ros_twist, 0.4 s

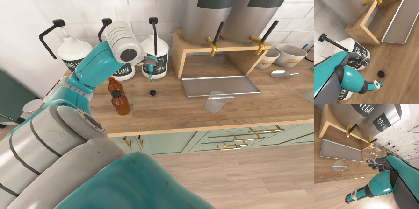R 349 54 420, 0 0 -100, 100 0 0, 63, tips 10 -8 81, 14 69 82, 3 70 83, -8 70 80, -19 69 68. L 311 261 201, 12 -13 -98, -93 -35 -6, 38, tips 10 -7 82, 15 -56 83, 4 -56 83, -6 -26 43, -14 -26 39. Camera 83 51 437, 45 39 -80, 65 -76 0

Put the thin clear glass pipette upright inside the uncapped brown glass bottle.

right_twist: {linear: {x: 0.003, y: 0.001, z: -0.001}, angular: {x: 0.00, y: 0.00, z: 0.00}}
right_gripper: {position: 0.063}
right_thumb: {thumb_x: 0.000, thumb_y: 0.000, thumb_z: 0.000}
right_index: {index_x: 0.000, index_y: 0.000, index_z: 0.000}
right_middle: {middle_x: 0.000, middle_y: 0.000, middle_z: 0.000}
right_ring: {ring_x: 0.000, ring_y: 0.000, ring_z: 0.000}
right_little: {little_x: 0.000, little_y: 0.000, little_z: 0.000}
left_twist: {linear: {x: 0.148, y: -0.204, z: -0.081}, angular: {x: -0.21, y: -0.12, z: 0.49}}
left_gripper: {position: 0.040}
left_thumb: {thumb_x: 0.000, thumb_y: 0.000, thumb_z: 0.000}
left_index: {index_x: 0.000, index_y: 0.000, index_z: 0.000}
left_middle: {middle_x: 0.000, middle_y: 0.000, middle_z: 0.000}
left_ring: {ring_x: -0.003, ring_y: 0.000, ring_z: 0.000}
left_little: {little_x: 0.000, little_y: 0.000, little_z: 0.000}
